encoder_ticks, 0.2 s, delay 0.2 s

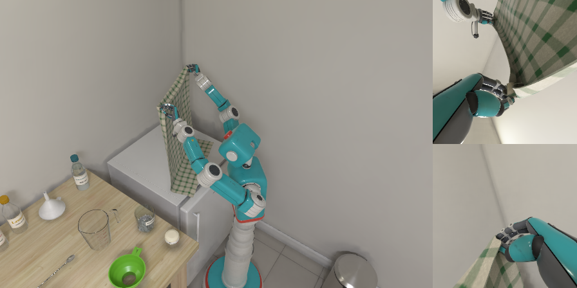R joints 21 110 25 64 30 -60 107, 229 -585 502, 77 -62 -17, -55 -77 32, 0, tips 11 28 80, 14 38 82, 3 39 82, -8 35 81, -18 36 72. L joints 125 -17 -78 50 5 -11 18, 378 -238 498, 88 -40 25, 46 83 -31, 0, tips 9 -29 81, 13 -38 83, 3 -34 82, -9 -32 80, -18 -33 72. Torso joints 357. Camera 400 939 1322, -17 -73 -66, -98 18 5
2286,3299,2330,2771,2392,1368,3267,0,11,28,80,14,38,82,3,39,82,-8,35,81,-18,36,72,3475,1856,1165,2611,2108,1926,2256,0,9,-29,81,13,-38,83,3,-34,82,-9,-32,80,-18,-33,72,357

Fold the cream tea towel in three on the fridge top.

2282,3201,2302,2808,2361,1368,3286,0,11,32,79,14,34,81,3,38,82,-8,36,81,-18,36,72,3403,1852,1095,2630,2127,1936,2247,0,11,-35,78,13,-31,80,3,-34,82,-9,-32,80,-18,-33,72,357
